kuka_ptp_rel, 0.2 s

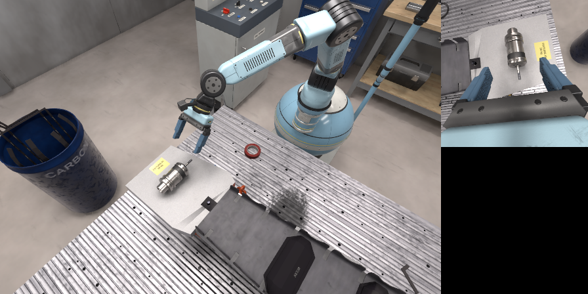R joints -10 32 -39 86 55 38 127, 972 -189 154, 65 0 -76, 0 -100 0, 90. Camera 1296 218 836, -46 -36 -81, -62 78 0

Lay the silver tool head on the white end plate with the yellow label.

END
